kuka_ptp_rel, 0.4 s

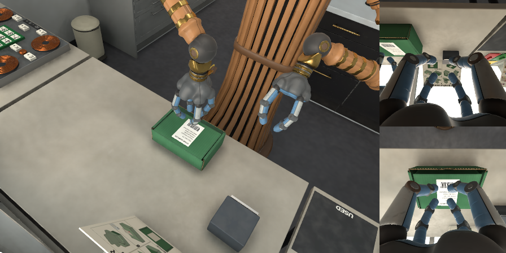R joints 19 96 -121 100 89 -58 35, 636 -17 138, 3 0 -100, 70 71 2, 40, tips 0 -30 179, 30 0 179, 0 30 179, -30 0 179. L joints 89 51 -118 146 11 -85 11, 547 247 204, 67 0 -75, -53 70 -48, 50, tips 0 35 179, 35 0 179, 0 -34 179, -35 0 179. Torso joints 515. Base. Camera 1215 289 871, -56 -29 -78, -57 82 10

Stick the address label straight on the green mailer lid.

R: PTP_REL {A1 9.11, A2 6.55, A3 -0.35, A4 11.81, A5 -3.70, A6 2.35, A7 2.86}
R: GRIP(41.3)
R: SET_thumb({thumb_x 0.0, thumb_y -1.0, thumb_z 0.0})
R: SET_index({index_x 1.0, index_y -0.1, index_z 0.9})
R: SET_ring({ring_x -1.1, ring_y 0.1, ring_z 0.1})
L: PTP_REL {A1 0.04, A2 0.06, A3 0.21, A4 -0.07, A5 0.28, A6 0.11, A7 -0.09}
L: GRIP(49.7)
SET_torso({t1 -0.9})
